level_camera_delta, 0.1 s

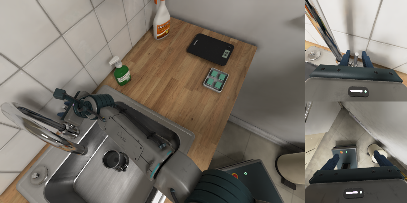R 798 583 305, 0 100 0, 97 0 23, 110. L -343 482 206, -84 51 18, 24 6 97, 36. Camera 1524, -3 90 44, 100 3 0

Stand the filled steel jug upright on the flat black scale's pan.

R500500500500500500500 L502498500499500500500
